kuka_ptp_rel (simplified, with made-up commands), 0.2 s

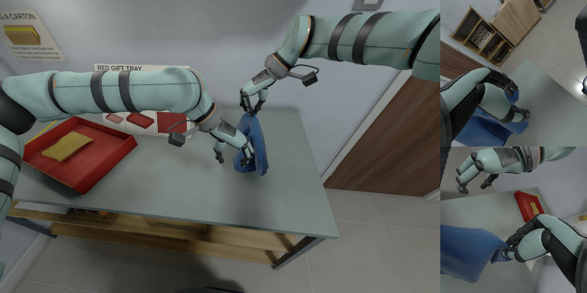R joints 122 37 -110 59 -40 77 79, 587 -13 1028, 8 0 -100, -26 97 -2, 1, tips 12 27 105, 17 41 105, 2 40 106. L joints 100 59 -76 112 128 -60 -4, 438 26 984, -1 1 -100, 0 100 1, 40, tips 13 -13 104, 18 -66 105, 3 -65 105. Torso joints 194. Base. Head 8 36. Camera 179 13 1313, 67 11 -73, 14 -99 -3

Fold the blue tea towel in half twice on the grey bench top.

R: PTP_REL {A1 0.08, A2 -0.07, A3 -0.02, A4 -0.07, A5 -0.29, A6 0.47, A7 -0.78}
R: GRIP(0.0)
L: PTP_REL {A1 -0.21, A2 0.25, A3 0.16, A4 0.42, A5 -0.52, A6 0.32, A7 -0.27}
L: GRIP(39.2)
L: SET_thumb({thumb_x 0.2, thumb_y -1.9, thumb_z 0.1})
L: SET_index({index_x 0.2, index_y 1.1, index_z -0.4})
L: SET_middle({middle_x 0.1, middle_y 1.3, middle_z 0.0})
